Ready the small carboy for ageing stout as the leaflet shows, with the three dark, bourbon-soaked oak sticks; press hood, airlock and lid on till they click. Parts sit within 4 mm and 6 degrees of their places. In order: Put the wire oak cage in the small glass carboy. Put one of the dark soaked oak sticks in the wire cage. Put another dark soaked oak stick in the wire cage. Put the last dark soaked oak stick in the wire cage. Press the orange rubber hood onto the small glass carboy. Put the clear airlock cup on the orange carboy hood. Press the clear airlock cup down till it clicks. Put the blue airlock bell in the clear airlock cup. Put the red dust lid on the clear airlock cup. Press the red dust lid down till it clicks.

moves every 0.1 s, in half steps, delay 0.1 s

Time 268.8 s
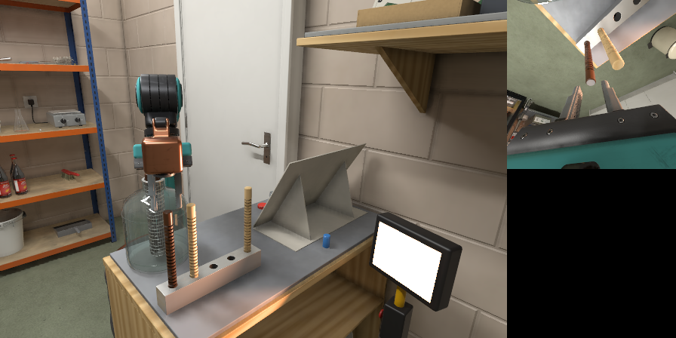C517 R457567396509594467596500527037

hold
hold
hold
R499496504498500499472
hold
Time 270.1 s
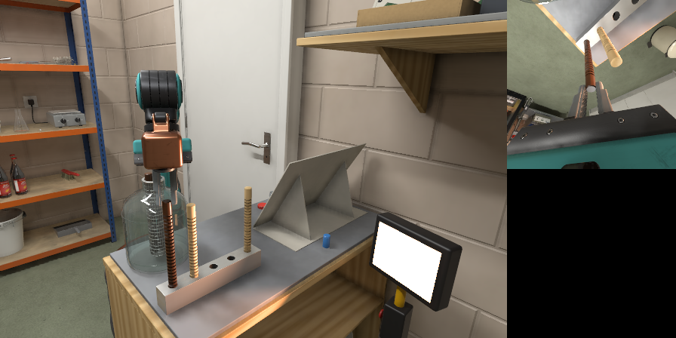C517 R457562397509594466596500527018

R499460502
R499478502
hold
hold
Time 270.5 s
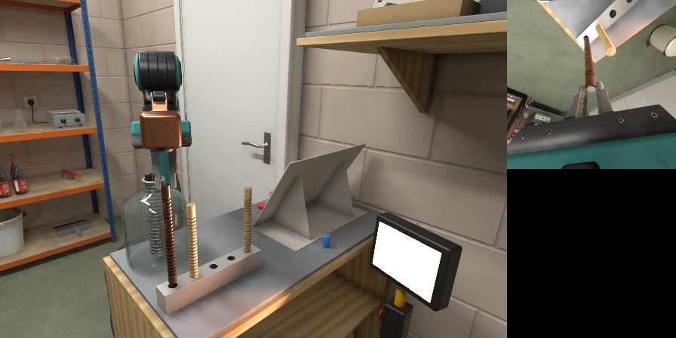C517 R457555396509594466596500527018

hold
hold
hold
R501494504
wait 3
R500472506500496500500
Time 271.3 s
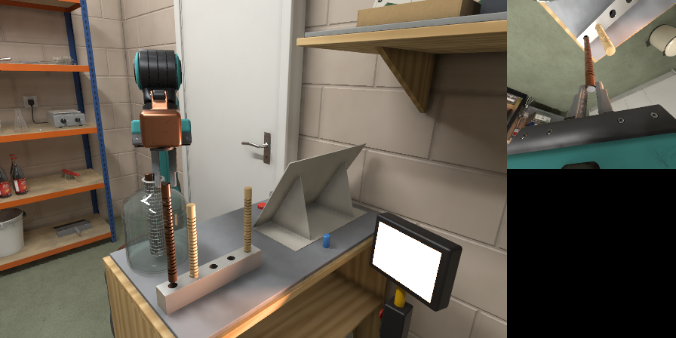C517 R457554397509594466596500527018

R501444511500492500500
R496414520500486500500
R491398531500482500500
R481390544500480500500
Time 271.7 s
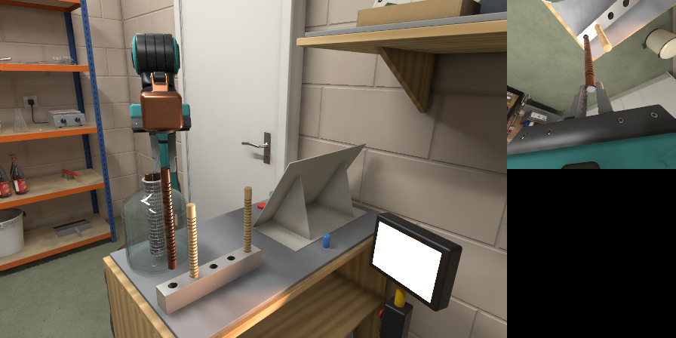C517 R457545398511594467595500532018

R475392559500480500500
R469398574500480500500
R466404585500480500500
R464410591500480500500
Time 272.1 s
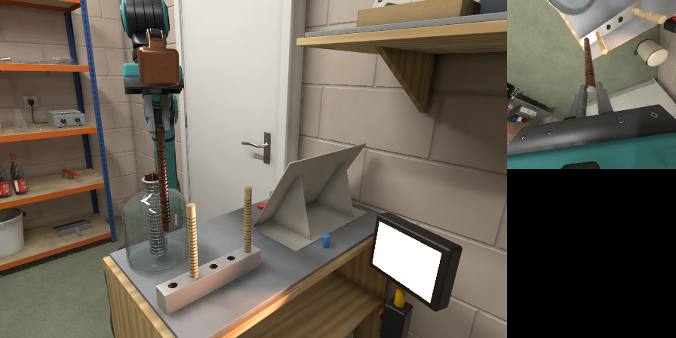C517 R452524410515594469589500545018

R464414594500480500500
R463418594500480500500
R460420592500480500500
R459426592500478500500
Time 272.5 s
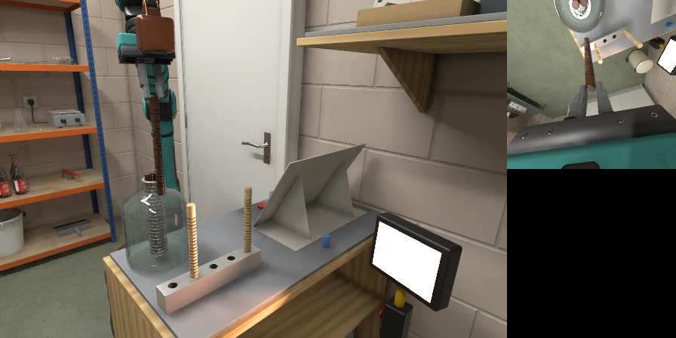C517 R445510426519594471583500556018

R460436589500478500500
R469468571500480500500
R480500548500482500500
R491514526
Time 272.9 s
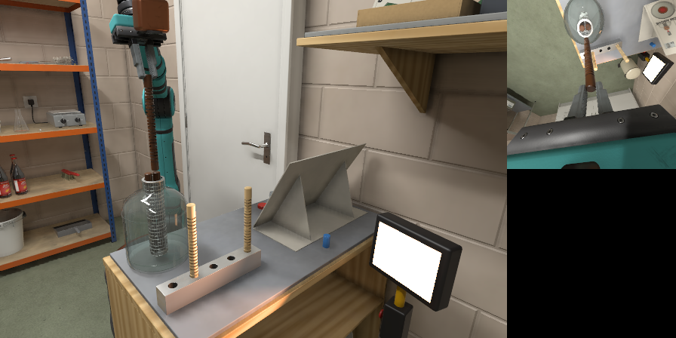C517 R439503439523594473575501566018

hold
hold
hold
R499510507
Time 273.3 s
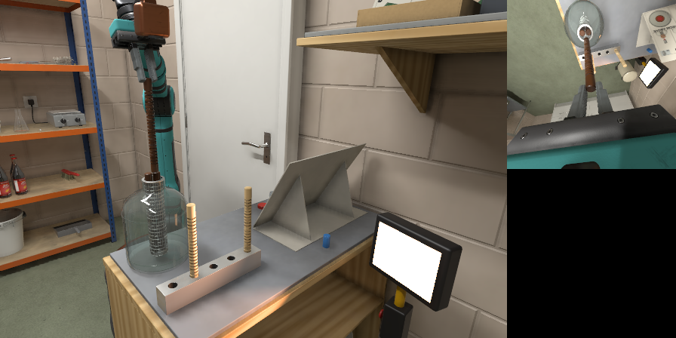C517 R439505440523594474574500567018

R498522509
R496534510
R498542509
R497560506
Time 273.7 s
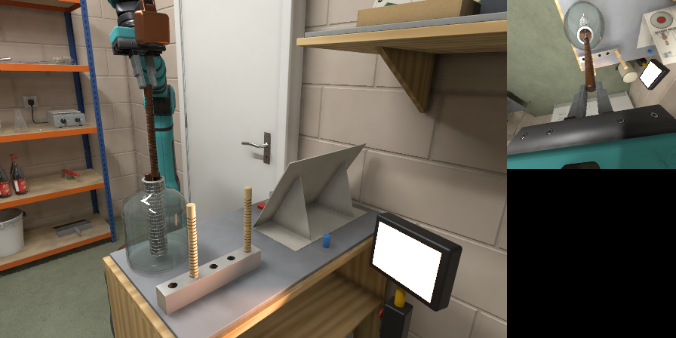C517 R438510441523594474574500567018

R499582504
R500598503
R500606506
R503610506
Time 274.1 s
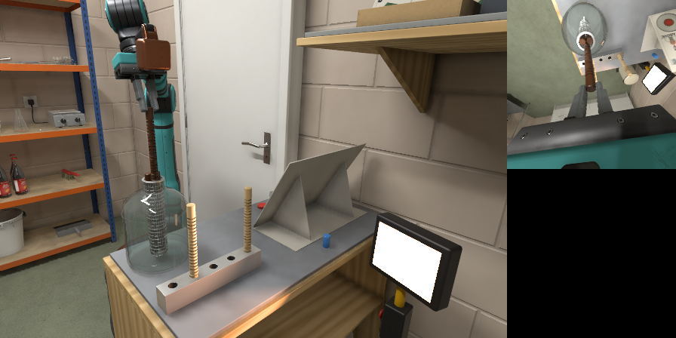C517 R438524441523594474574500567018

R502612507
R502612504
R499612504
R500608503
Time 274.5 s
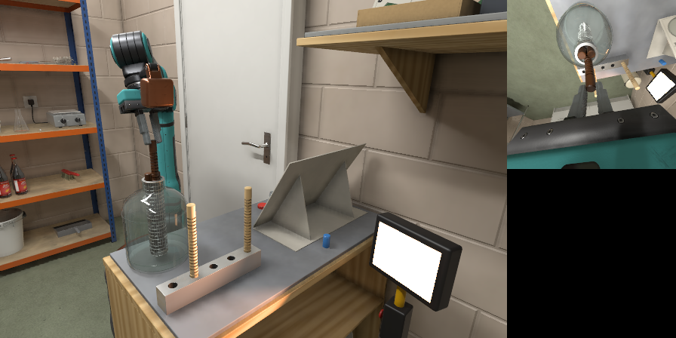C517 R439547441523594474574500567018

R500600503
R500576503
R500552503
R500526503
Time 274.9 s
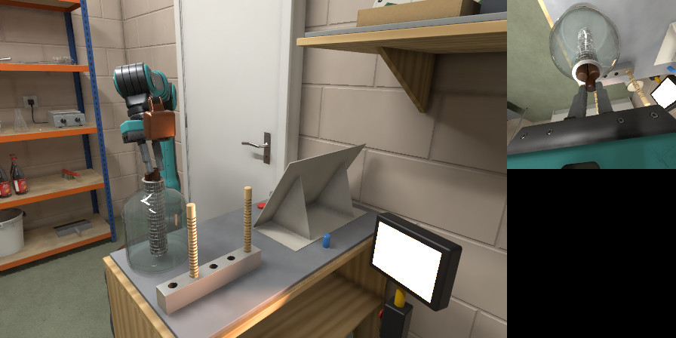C517 R439562441523594474574500567018

hold
hold
hold
R500498503500500500515
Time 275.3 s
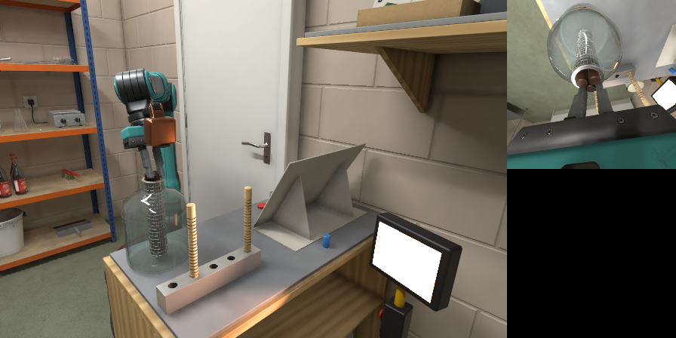C517 R439564441523594474574500567018

R500498503500500500508
hold
hold
hold
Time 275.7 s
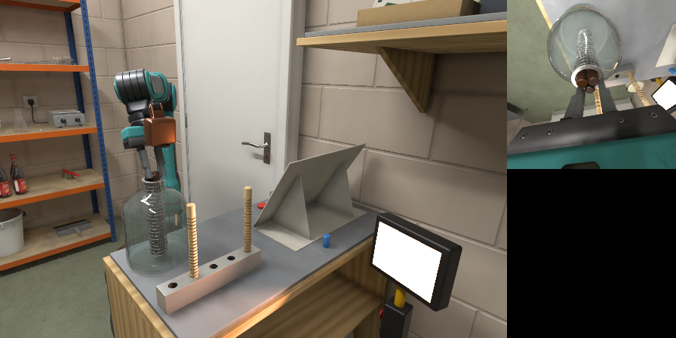C517 R439564441523594474574500567026

hold
hold
hold
hold
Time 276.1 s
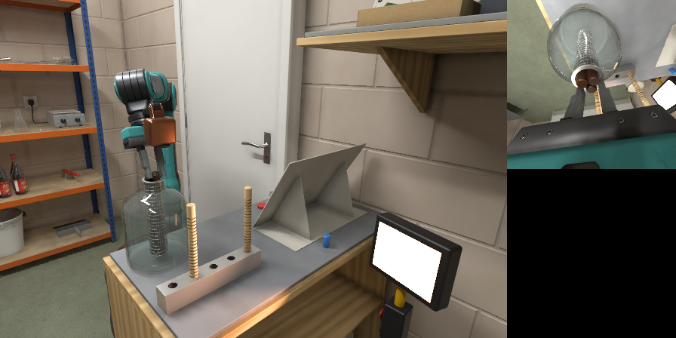C517 R439564441523594474574500567026

hold
hold
R499474504
R502450507500500500504
R518440527500496503500
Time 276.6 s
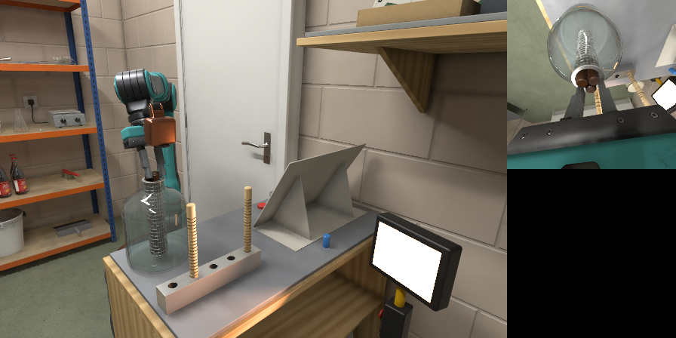C517 R439563441523594474574500567026

R539450549502492504500
R563480574503490506500
R579508588504488507500
R587532597504488507500
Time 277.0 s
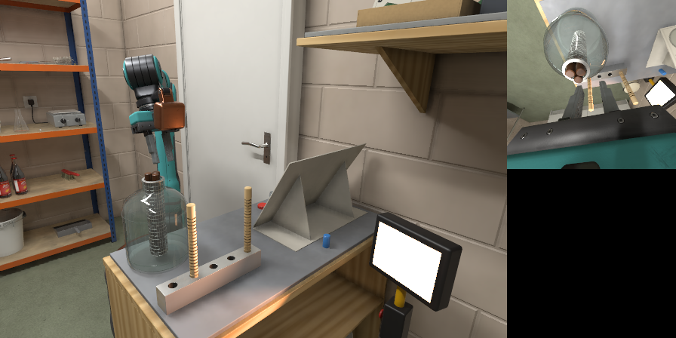C517 R446555449522595476571502570030

R590544599506486506504
R588546601506486506500
R587546602505486506500
R588544598505486506500
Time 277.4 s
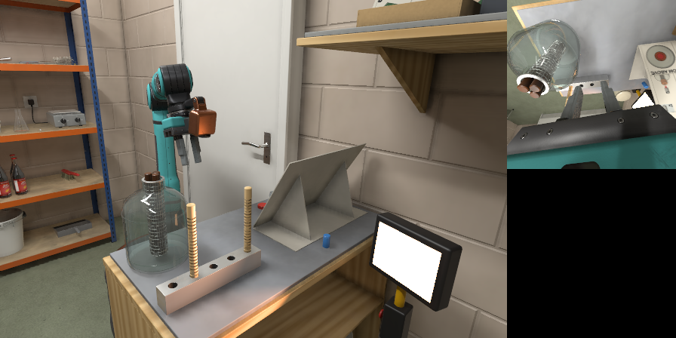C517 R462563467519596480565503576034

R589544597505486506500
R589546595506486508500
R587546597506486508504
R587546598506486505500
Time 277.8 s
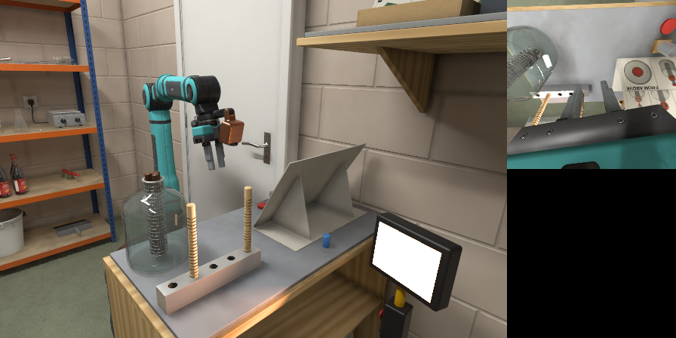C517 R477571483516598484558504581034

R586546598506486505500
R587544601506486506500
R585544600506486506500
R585544598506488506500
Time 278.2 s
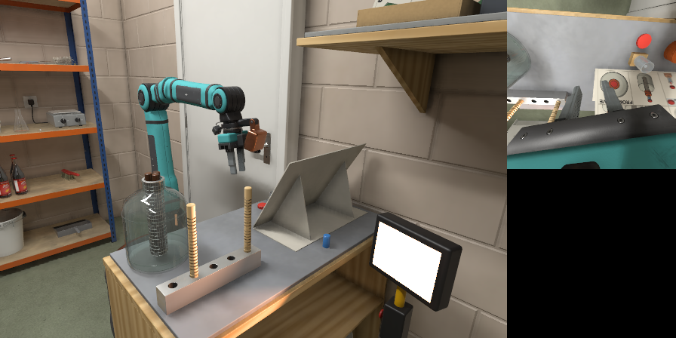C517 R493580500512599489551504586038

R587544595506488506504
R589544595506486506500
R588548596507486505500
R585548598507486505500
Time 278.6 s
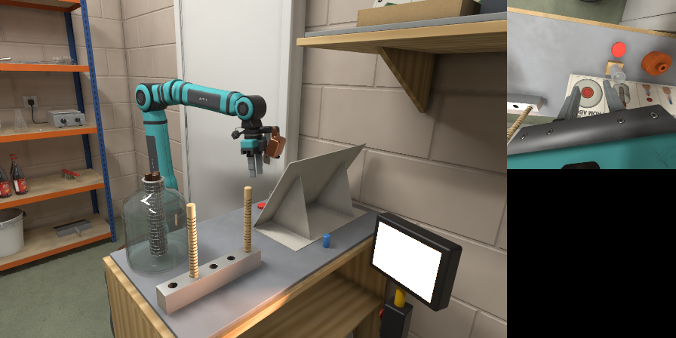C517 R506587515509599491545504589042

R582548598507486506500
R584548598505486506500
R586548600507488506504
R589546598507488506500
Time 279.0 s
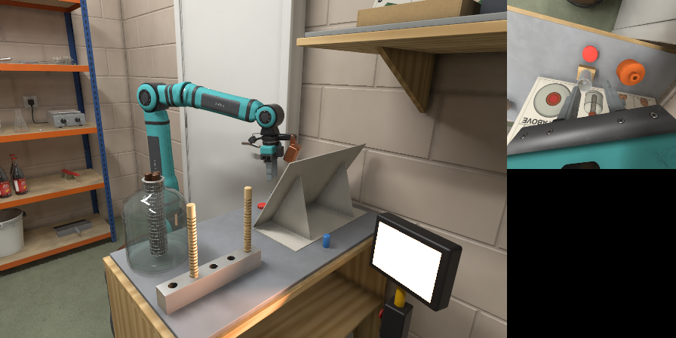C517 R523596534505600495536502593044

R585544594507488506500
R570536577506488504500
R551528557505492503500
R527516531
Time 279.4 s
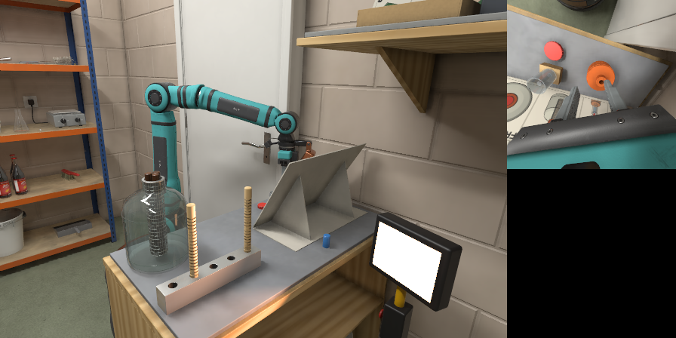C517 R537604549501600499529501596046

R510506514502498501503
hold
R500498500500500500495
hold
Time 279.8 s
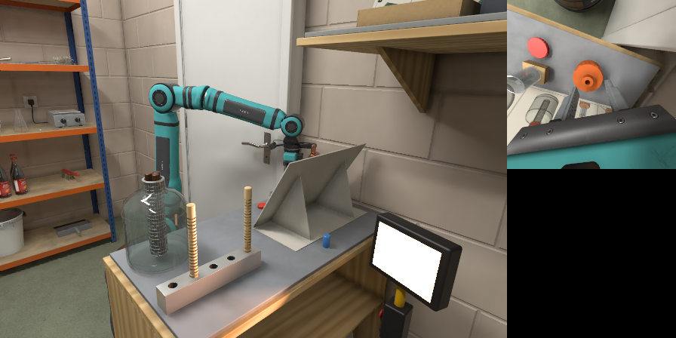C517 R539606552500600500528500596049

R498498501
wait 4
R495498497
hold
R495498497
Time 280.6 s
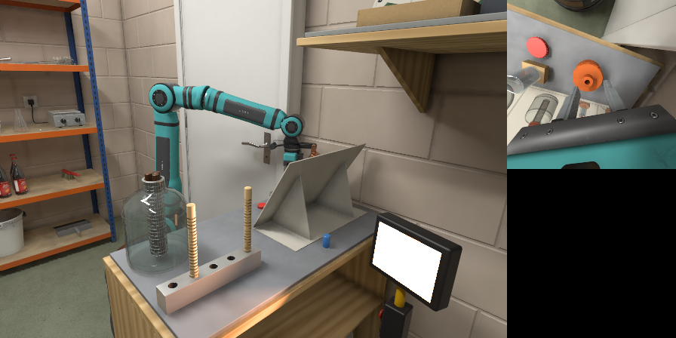C517 R539606552500600500528500596044

hold
hold
R494510495
R491524492
